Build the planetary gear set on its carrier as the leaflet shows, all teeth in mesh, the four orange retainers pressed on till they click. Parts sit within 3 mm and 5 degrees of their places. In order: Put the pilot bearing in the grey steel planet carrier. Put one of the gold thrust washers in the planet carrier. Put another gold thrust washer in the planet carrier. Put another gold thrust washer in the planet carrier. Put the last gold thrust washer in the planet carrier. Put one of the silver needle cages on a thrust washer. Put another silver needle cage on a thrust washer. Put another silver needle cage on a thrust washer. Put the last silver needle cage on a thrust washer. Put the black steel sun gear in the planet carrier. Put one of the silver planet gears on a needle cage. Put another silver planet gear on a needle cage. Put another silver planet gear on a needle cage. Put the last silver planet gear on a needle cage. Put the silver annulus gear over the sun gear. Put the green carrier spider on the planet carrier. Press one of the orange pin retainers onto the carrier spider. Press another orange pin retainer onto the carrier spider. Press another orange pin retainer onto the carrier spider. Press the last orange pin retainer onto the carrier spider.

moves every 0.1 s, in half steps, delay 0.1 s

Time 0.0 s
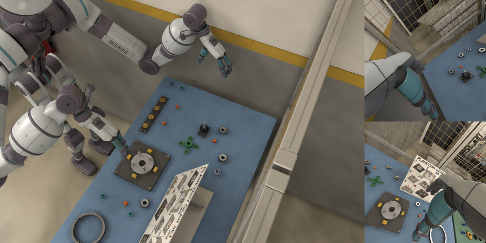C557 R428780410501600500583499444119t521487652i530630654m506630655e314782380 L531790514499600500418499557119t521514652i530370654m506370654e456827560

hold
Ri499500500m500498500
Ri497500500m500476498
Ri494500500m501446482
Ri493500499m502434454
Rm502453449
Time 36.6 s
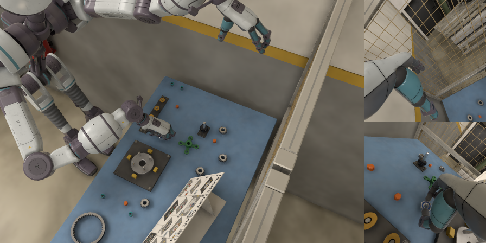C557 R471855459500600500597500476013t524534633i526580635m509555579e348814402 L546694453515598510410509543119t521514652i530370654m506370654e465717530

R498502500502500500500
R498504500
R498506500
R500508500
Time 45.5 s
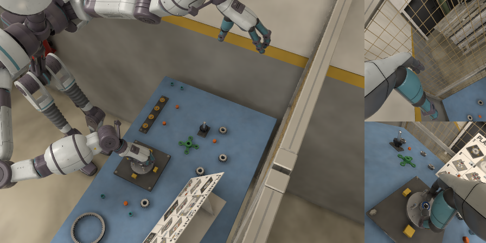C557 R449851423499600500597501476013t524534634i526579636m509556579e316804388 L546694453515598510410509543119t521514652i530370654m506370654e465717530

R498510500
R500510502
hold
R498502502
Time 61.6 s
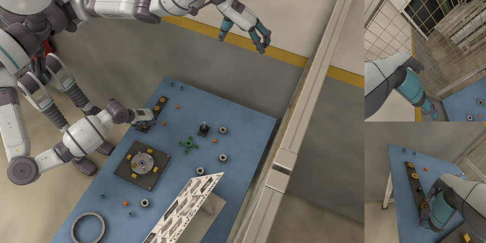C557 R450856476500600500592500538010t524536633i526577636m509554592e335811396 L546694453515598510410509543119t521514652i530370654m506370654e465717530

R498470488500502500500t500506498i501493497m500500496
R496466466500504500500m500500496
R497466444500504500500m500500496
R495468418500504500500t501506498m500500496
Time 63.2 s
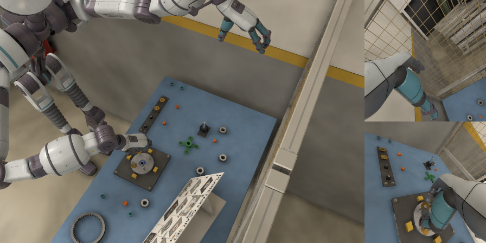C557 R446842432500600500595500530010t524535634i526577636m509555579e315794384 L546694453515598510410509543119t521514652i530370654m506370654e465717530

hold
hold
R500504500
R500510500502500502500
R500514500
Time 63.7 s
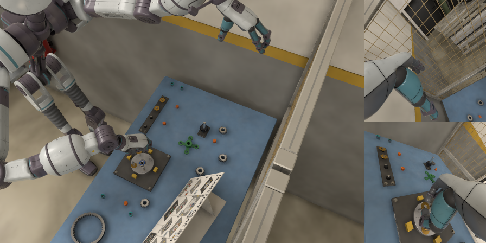C557 R446842432500600499595500530010t524535634i526577636m509555579e315794384 L546694453515598510410509543119t521514652i530370654m506370654e465717530

R500512500
R500512500
R500512500
R500512502
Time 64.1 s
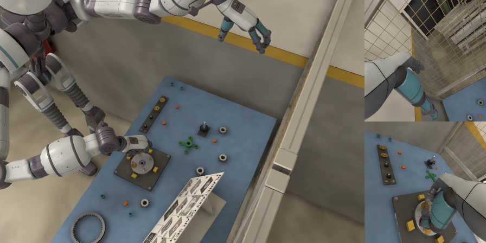C557 R446845432499600500595500530010t524535634i526577636m509555579e315795384 L546694453515598510410509543119t521514652i530370654m506370654e465717530

R500510502
R500510500
R500512500
R500512500
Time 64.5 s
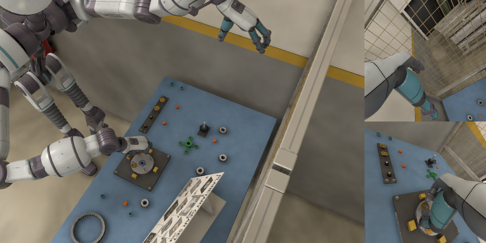C557 R446847432499600500595500530010t524535634i526577636m509555579e315796385 L546694453515598510410509543119t521514652i530370654m506370654e465717530

R500512500
R500512500
R500512500
R500512500
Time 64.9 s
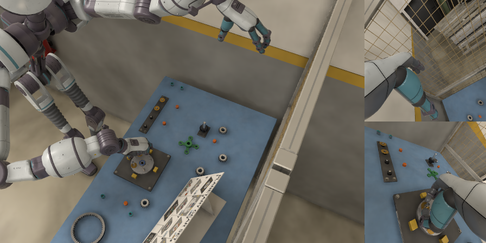C557 R447849432499600500595500530010t524535634i526577636m509555579e315797385 L546694453515598510410509543119t521514652i530370654m506370654e465717530

R500512500
R500510500
R500510500
R500510500
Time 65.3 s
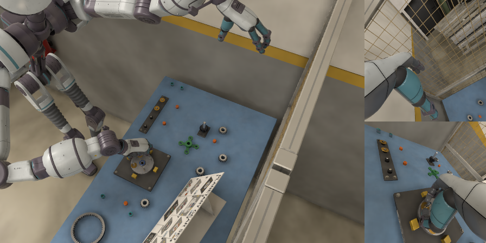C557 R447852432499600500595500530010t524535634i526577636m509555579e315798385 L546694453515598510410509543119t521514652i530370654m506370654e465717530

R498510500
hold
R500502500
hold
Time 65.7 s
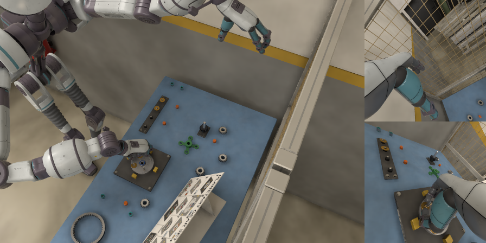C557 R446853432500600500595500530010t524535634i526577636m509555579e314799386 L546694453515598510410509543119t521514652i530370654m506370654e465717530

hold
R500500500t500503499i501496498
Rt500501500i500499500
R500498500t500499500i500501500
hold
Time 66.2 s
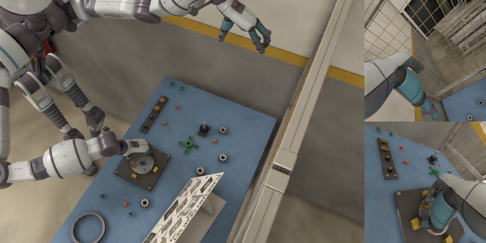C557 R447853432499600500595500530010t524535634i526577636m509555579e314799386 L546694453515598510410509543119t521514652i530370654m506370654e465717530

Rt500498500i500502500
R500498500t500496500i499506500m500499506
R500488500t500493500i499509499m500498509
R500472500t500495500m500500510
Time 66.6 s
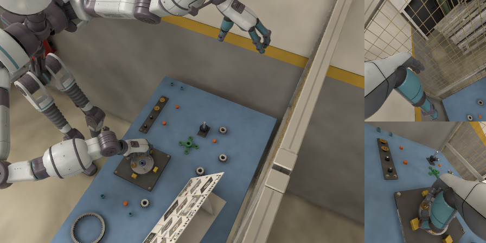C557 R446853432499600500595500530015t524532634i526581636m509554582e314799386 L546694453515598510410509543119t521514652i530370654m506370654e465717530

R500448500t500499500m500501507e504474490
R502434508i500502500m500501505e510470488
R510442540500498500500t500499500i499502500e528482496
R519464580500494500500e550504509
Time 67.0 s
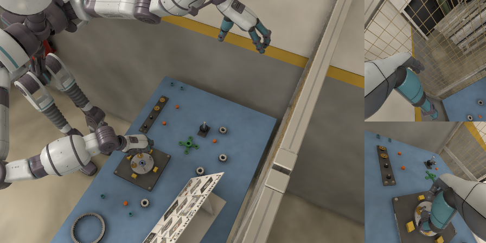C557 R447842433500600500595500530021t524529634i525587635m509554592e315795384 L546694453515598510410509543119t521514652i530370654m506370654e465717530

R525484604500490500500i500501500e566516517
R527498610500488500500e570524521
R525510610500488500500e572528527
R527510608500488500500e574528531
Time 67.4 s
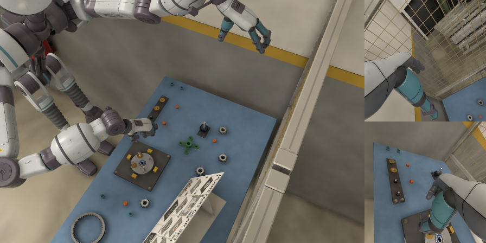C557 R452840454500600500593500536023t524528634i525588635m509554592e327797387 L546694453515598510410509543119t521514652i530370654m506370654e465717530

R525512610502488500500e574526535
R525514610502488500500
R525514610500488498500
R525514608500488498500
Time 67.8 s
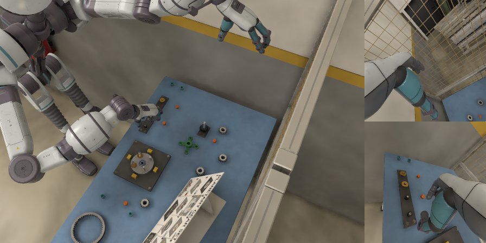C557 R457842475500600500590500544023t524528634i525588635m509554592e342803393 L545694453515598510410509543119t521514652i530370654m506370654e465716530

R523512600500488500500
R521512590500490500500
R517514574500490498500e550512535
R511516558502490498500
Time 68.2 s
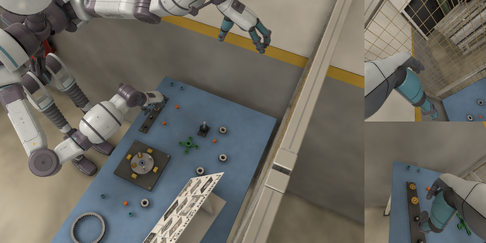C557 R462845495500600500586501551023t524528634i525588635m509554592e356808402 L546694453515598510410509543119t521514652i530370654m506370654e465716530

R508516534502492498500
R504518518500494500500
R502512506
hold
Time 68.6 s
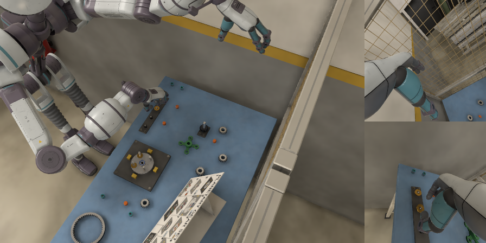C557 R463848502500600500583500555023t524528634i525588635m509554592e361810406 L546694453515598510410509543119t521514652i530370654m506370654e465717530

hold
hold
R500510502
R500522506502500500500
R498532506
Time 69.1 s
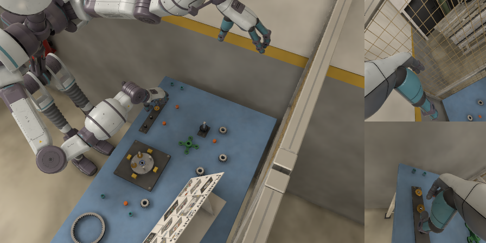C557 R463850502500600500583500555023t524528634i525588635m509554592e361810407 L546694453515598510410509543119t521514652i530370654m506370654e465717530

R500534502t500502500i500498500
R500528500t500505500i500495500
R500518500
R500506500t500504500i500495500
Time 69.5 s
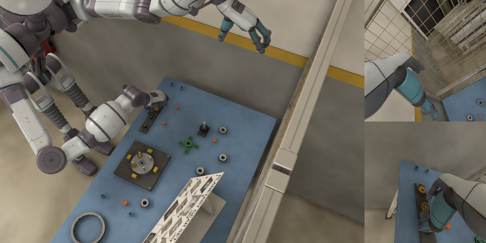C557 R463856503500600501583500555019t524531634i525585635m509554592e360813408 L546694453515598510410509543119t521514652i530370654m506370654e465717530

Ri501495500
Ri501495500
Rt500502500i501495500
Rt500503499i500495500
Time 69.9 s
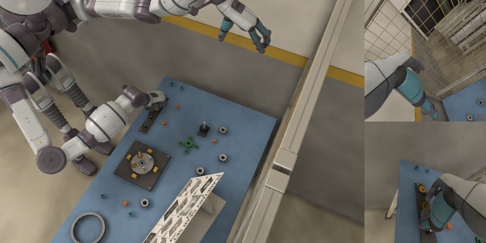C557 R463856503500600501583500555013t524534634i526579635m509554592e360814408 L546694453515598510410509543119t521514652i530370654m506370654e465717530

Rt500504499i500495500
Rt500499500i500499500
Rt500501499i500498498
R500496500t500503498i501496497m500500497
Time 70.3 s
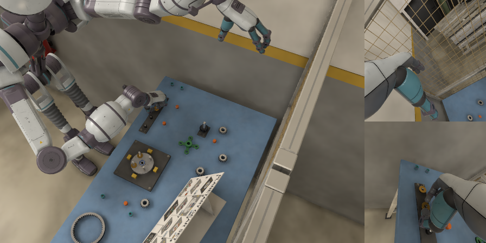C557 R463856503500600501583500555010t524535634i526577636m509554592e360814408 L546694453515598510410509543119t521514652i530370654m506370654e465717530

R500490498t500505498i501494497m500499496
R500478496500502500500
R498470490500504500500t500505498m500500496
R498466470500506500500m500500496
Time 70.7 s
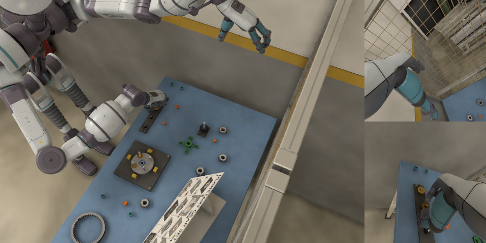C557 R463853502500600501584500555010t524535634i526577635m509554589e360813408 L546694453515598510410509543119t521514652i530370654m506370654e465717530

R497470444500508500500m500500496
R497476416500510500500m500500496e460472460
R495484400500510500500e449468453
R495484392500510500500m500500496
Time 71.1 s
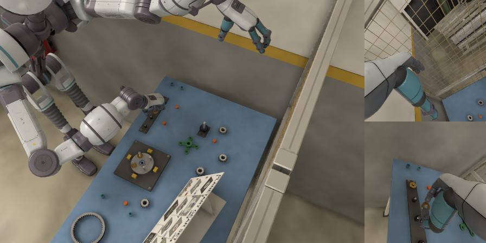C557 R463848490500600500587499550010t524535634i526577635m509554583e355809403 L546694453515598510410509543119t521514652i530370654m506370654e465717530

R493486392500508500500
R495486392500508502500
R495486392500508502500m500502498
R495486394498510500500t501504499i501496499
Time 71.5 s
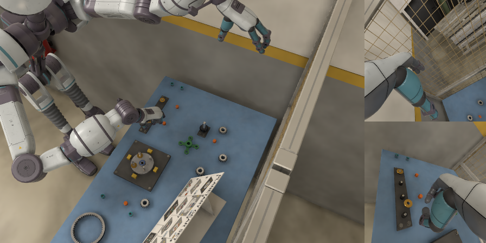C557 R461844468500600501590499544003t524539632i527572633m509554580e344804394 L546694453515598510410509543119t521514652i530370654m506370654e465717530

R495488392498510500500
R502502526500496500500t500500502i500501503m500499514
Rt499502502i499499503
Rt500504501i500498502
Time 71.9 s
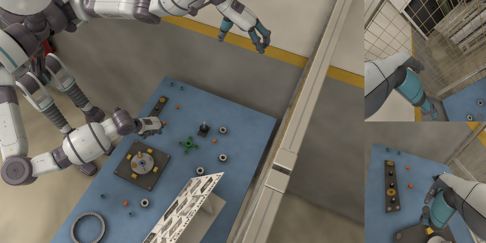C557 R461843461500600502590499544001t525541632i528570635m509554586e337800391 L545693452515598510410509543119t521514652i530370654m506370654e465717530

R504498498498502500500t499505500i500495500
R498500502t500505500
R494502504502502500500t500499500i499505500
R486508524502510498500t500494500i499510500
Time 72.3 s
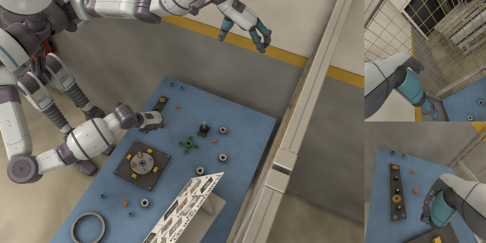C557 R461844463500600501590500543000t524547633i528566636m509554592e340803393 L546694453515598510410509543119t521514652i530370654m506370654e465717530

R475518546500520498500t500490500i498513500e490522508
R465524564500528498500t500488502i499512500e490534514
R463522564500534496500t500488502i499511500
R465524558502534496500t500490501i499509500
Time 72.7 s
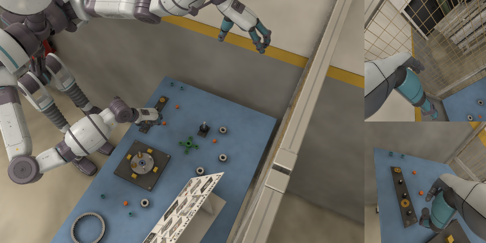C557 R456847472502600501596498529013t524535634i526582635m509555593e339806394 L546694453515598510410509543119t521514652i530370654m506370654e465716530

R473518546500530496500
R482512532500522496500t500498499
R488506520500514498500
R494504508500508500500t500500499
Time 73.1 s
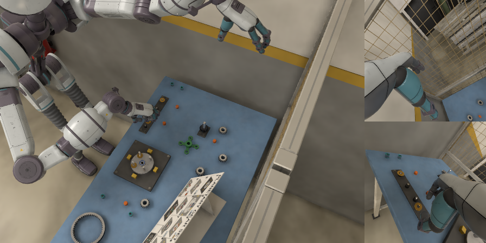C557 R451850481505600502599495511024t524528634i525589636m509555593e338816399 L546694453515598510410509543119t521514652i530370654m506370654e465716530

hold
hold
hold
R504504504
R508510510498500500500
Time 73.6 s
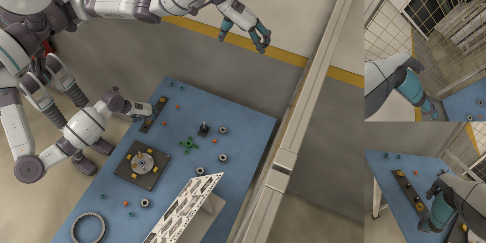C557 R451851481505600501600495508023t524528633i525589636m509555593e338817400 L546694453515598510410509543119t521514652i530370654m506370654e465717530

R512512512
R510514512
R506522506
R502530502e496508504
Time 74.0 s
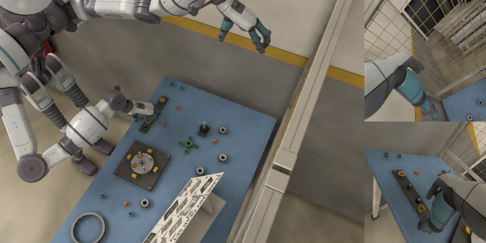C557 R453853483505600501600495508023t524528633i525589636m509555593e340819402 L546694453515598510410509543119t521514652i530370654m506370654e465717530

R500524498
R500510498
hold
hold
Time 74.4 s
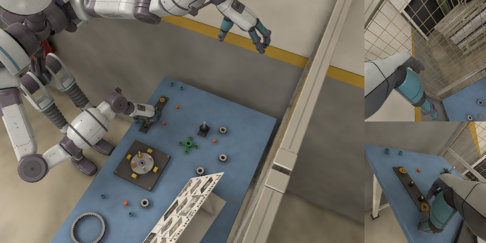C557 R453857483505600501600495508023t524528633i525589636m509555593e339820403 L546694453515598510410509543119t521514652i530370654m506370654e465717530

hold
R500502500
hold
R500502500
R500502500
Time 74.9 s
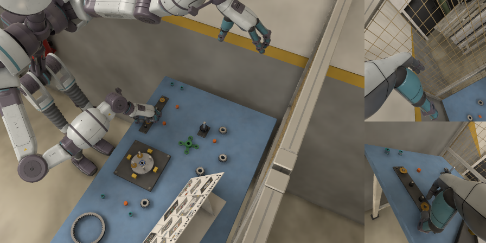C557 R453857484505600501600495508023t524528633i525589636m509555593e339820403 L546694453515598510410509543119t521514652i530370654m506370654e465717530

hold
R500502500
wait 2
Rt500503500i500496500
Rt500505500i500495500
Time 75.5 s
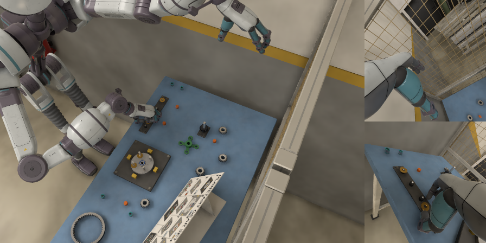C557 R453858484505600501600495508023t524528633i525589636m509555593e339820403 L546694453515598510410509543119t521514652i530370654m506370654e465717530

Ri501495500
Ri501495500
Rt500502500i501495500
Ri500495500
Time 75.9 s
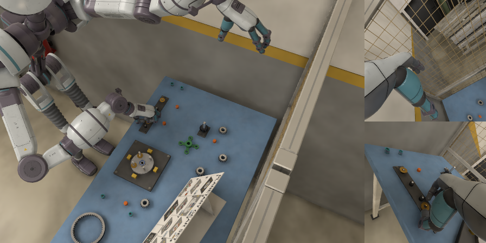C557 R453858484505600501600495508016t524533633i526583636m509555593e339820403 L546694453515598510410509543119t521514652i530370654m506370654e465717530

Rt500502500i500495500
Rt500503500i500495500
Rt500504500i501495500
Rt500504500i501495500
